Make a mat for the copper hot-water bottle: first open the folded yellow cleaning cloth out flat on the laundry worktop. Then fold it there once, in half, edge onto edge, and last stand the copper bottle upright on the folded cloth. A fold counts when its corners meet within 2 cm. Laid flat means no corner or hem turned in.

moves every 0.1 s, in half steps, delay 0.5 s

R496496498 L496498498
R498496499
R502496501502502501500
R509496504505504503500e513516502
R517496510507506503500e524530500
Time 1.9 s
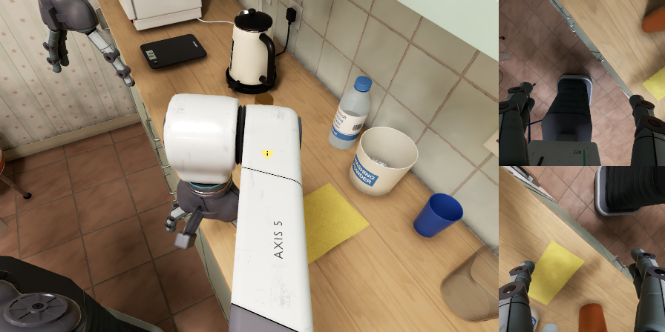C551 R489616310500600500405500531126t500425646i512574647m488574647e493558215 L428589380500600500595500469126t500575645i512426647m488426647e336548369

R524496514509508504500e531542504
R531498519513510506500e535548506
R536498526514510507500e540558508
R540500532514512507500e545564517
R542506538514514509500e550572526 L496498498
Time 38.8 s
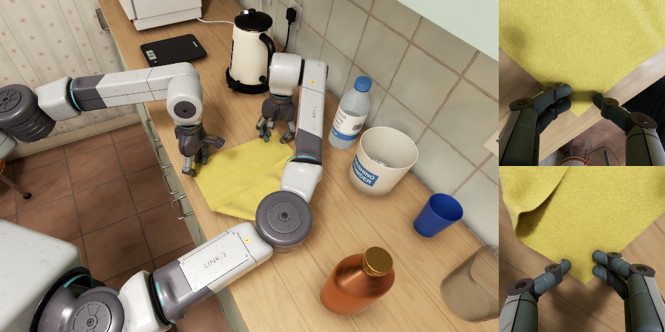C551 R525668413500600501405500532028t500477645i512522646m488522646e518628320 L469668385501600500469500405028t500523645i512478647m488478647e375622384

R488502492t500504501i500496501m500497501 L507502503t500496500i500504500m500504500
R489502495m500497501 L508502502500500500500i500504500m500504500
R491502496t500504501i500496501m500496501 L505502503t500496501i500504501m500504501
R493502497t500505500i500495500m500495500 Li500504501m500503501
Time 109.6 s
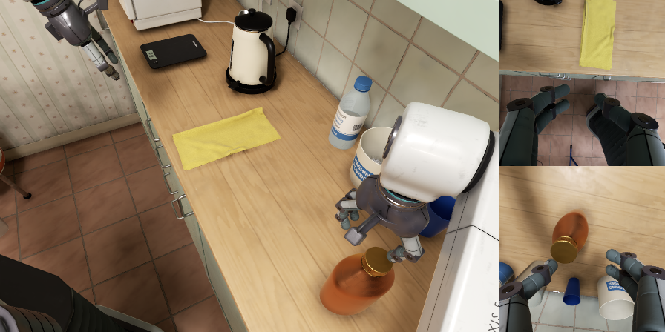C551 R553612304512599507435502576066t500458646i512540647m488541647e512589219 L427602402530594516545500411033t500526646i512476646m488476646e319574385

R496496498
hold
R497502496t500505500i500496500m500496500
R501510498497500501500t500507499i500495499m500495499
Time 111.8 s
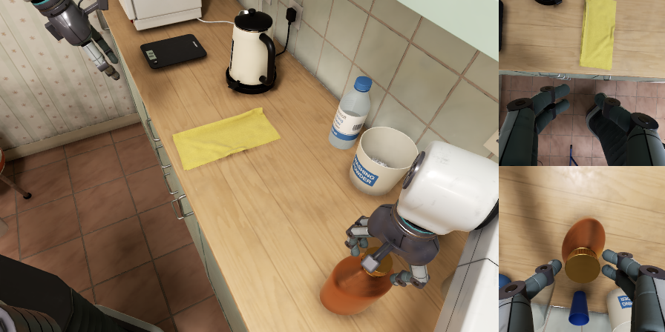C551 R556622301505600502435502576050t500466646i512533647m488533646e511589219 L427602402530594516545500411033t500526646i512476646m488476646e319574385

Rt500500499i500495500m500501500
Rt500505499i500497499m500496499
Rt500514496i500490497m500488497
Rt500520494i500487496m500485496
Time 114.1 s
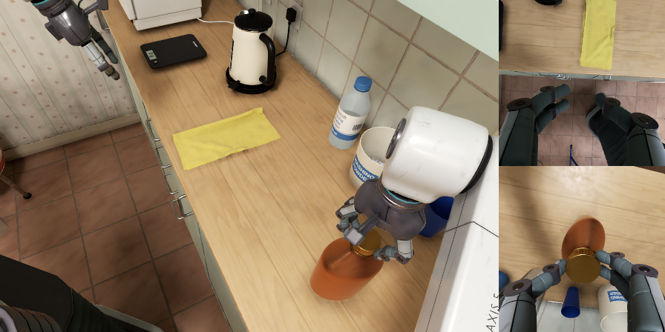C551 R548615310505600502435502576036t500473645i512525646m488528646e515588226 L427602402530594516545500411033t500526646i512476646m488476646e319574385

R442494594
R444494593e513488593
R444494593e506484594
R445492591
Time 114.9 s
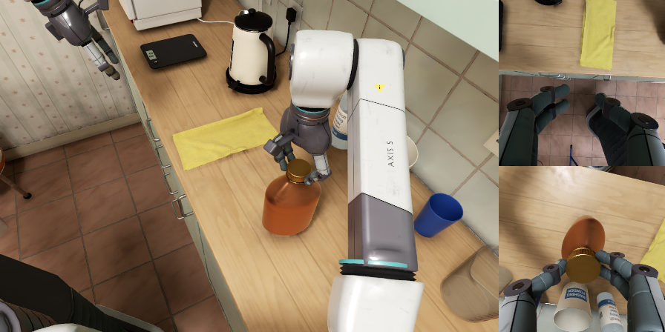C551 R525615344505600502435502576036t500473645i512525646m488528646e522585254 L427602402530594516545500411033t500526646i512476646m488476646e319574385

R443494592
R443496592
R445494591
R446494590
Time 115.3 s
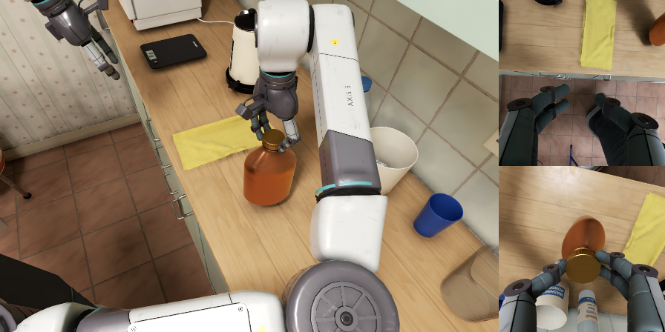C551 R513614367505600502435502576036t500473645i512525646m488528646e520582278 L427602402530594516545500411033t500526646i512476646m488476646e319574385

R448494586
R453496575
R459496562
R467500551
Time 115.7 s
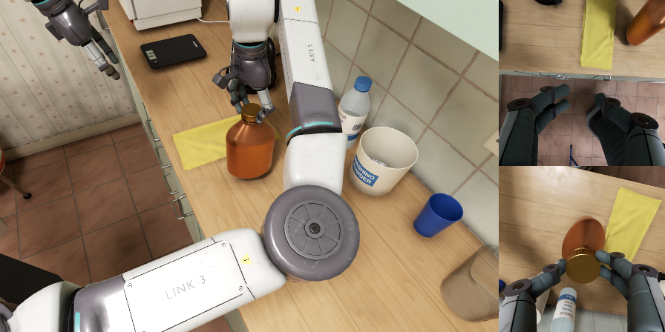C551 R502614387505600502435502576036t500473645i512525646m488528646e513580298 L427602402530594516545500411033t500526646i512476646m488476646e319574385

R476506537
R483512525
R488512516
R492508507
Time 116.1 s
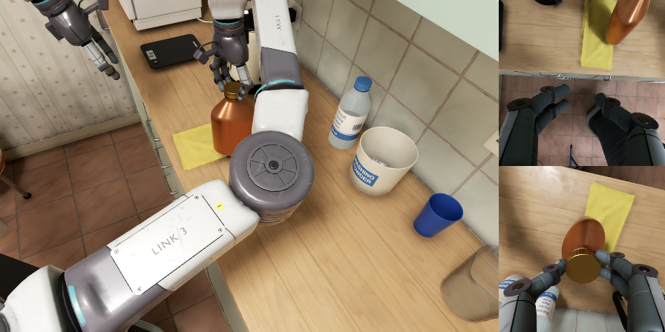C551 R492615404505600502435502576036t500473645i512525646m488528646e503578314 L427602402530594516545500411033t500526646i512476646m488476646e319574385

R496502500
hold
hold
hold
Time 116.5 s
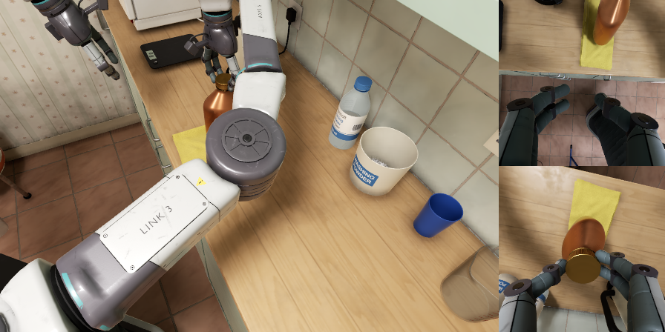C551 R488617412505600502435502576036t500473645i512525646m488528646e498578320 L427602402530594516545500411033t500526646i512476646m488476646e319574385

hold
hold
hold
R496500500
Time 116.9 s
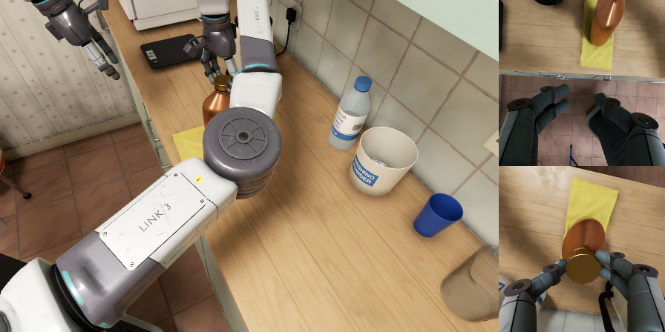C551 R487618413505600502435502576036t500473645i512525646m488528646e498579320 L427602402530594516545500411033t500526646i512476646m488476646e319574385

R495506502
R495508502
R496506500
R496504498
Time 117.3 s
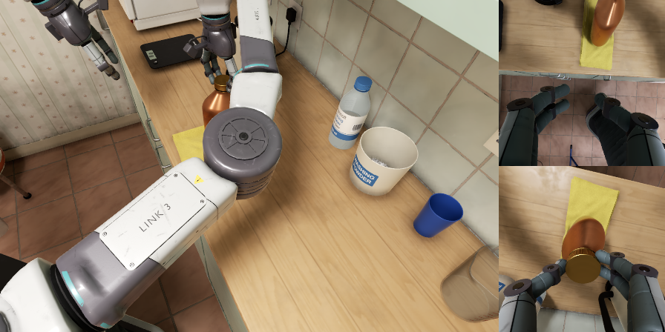C551 R487618413505600502435502576036t500473645i512525646m488528646e498579320 L427602402530594516545500411033t500526646i512476646m488476646e319574385

hold
R497498496
R497496496
hold
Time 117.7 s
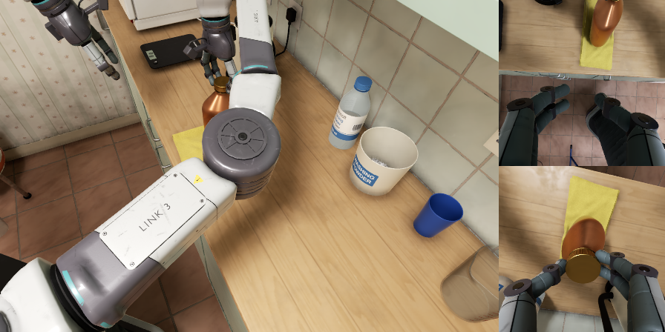C551 R487620414505600502435502576036t500473645i512525646m488528646e498580320 L427602402530594515545500411033t500526646i512476646m488476646e319574385

hold
hold
hold
R496496498
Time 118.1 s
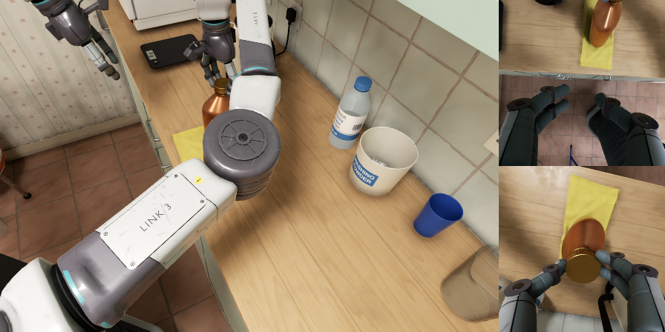C551 R487622414505600502435502576036t500473645i512525646m488528646e498580320 L427602402530594516545500411033t500526646i512476646m488476646e319574385

R496498498
R497500496
hold
R497500496
R496494498
hold
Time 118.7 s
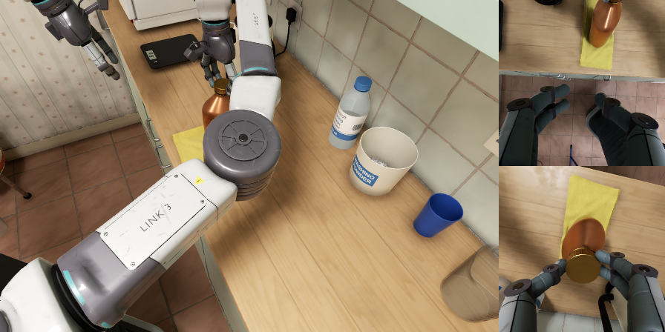C551 R487622414505600502435502576036t500473645i512525646m488528646e498580320 L427602402530594516545500411033t500526646i512476646m488476646e319574385

hold
hold
hold
hold
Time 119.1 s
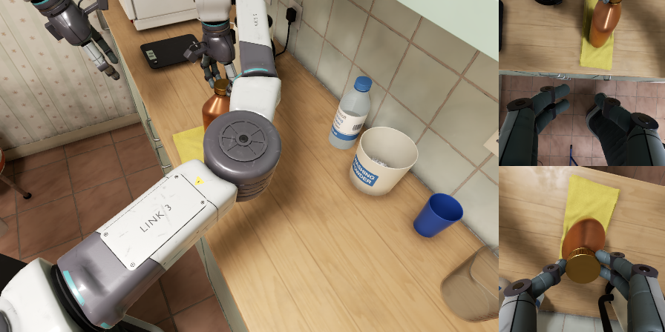C551 R487622413505600503435501576036t500473645i512525646m488528646e498580320 L426602402530594516545500411033t500526646i512476646m488476646e319574385

R499498497t500512496i500490497m500489497
Rt500500499i500499500m500499500
Rt500499500i500501500m500501500
Rt500499500i500502500m500502500
R496498498t500499500i500502500m500502500
Rt500498500i500503500m500503500
Rt500492500i500509500m500508500
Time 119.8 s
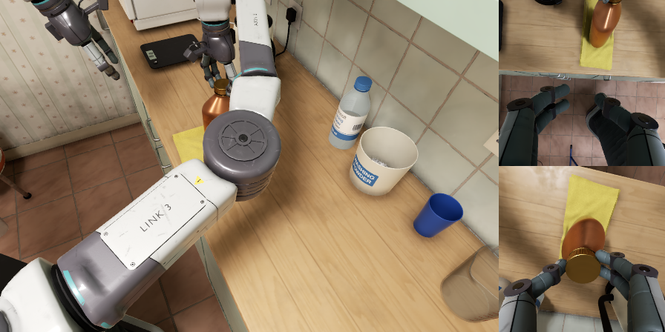C551 R487622414505600502435501576037t500473645i512526646m488528646e498580320 L427602402530594516545500411033t500526646i512476646m488476646e319574385

Rt500489500i500511500m500510500
Rm500507500
Ri500505500
Rt500499500
hold
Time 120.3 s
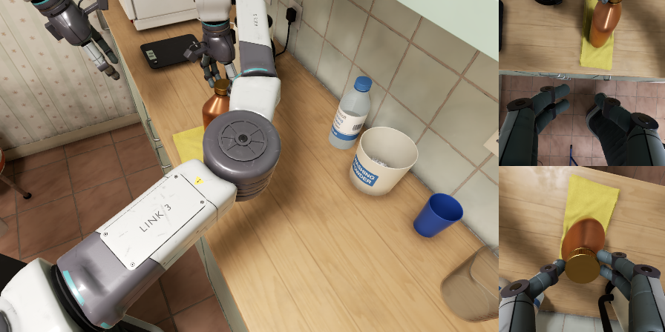C551 R487622414505600502435502576043t500470645i512528647m488530647e498580320 L427602402530594516545500411033t500526646i512476646m488476646e319574385

hold
hold
hold
hold
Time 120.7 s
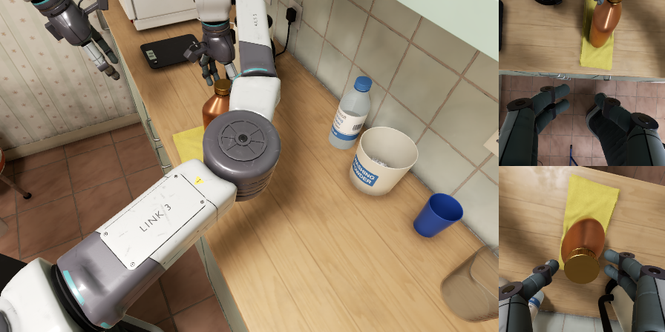C551 R487622414505600502435502576063t500459645i512539647m488539647e498580320 L427602402530594516545500411033t500526646i512476646m488476646e319574385

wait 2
R497488496
R497476496501500498500
R496462494502500496500
R493452488503500495500
R488452470503500493500
R479462441504500491500
R473472418504500491500
R469478408504500491500
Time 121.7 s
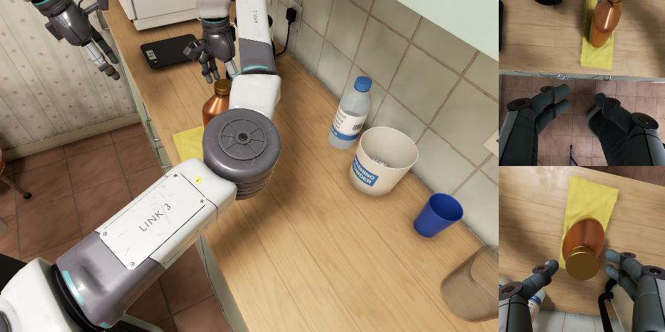C551 R487619413506600503435502576063t500459645i512539647m488539647e498579320 L427602402530594515545500411033t500526646i512476646m488476646e319574385

R465482401504500491500
R465482401503500493500
R466484408503500493500
R470486419503500495500e519490460
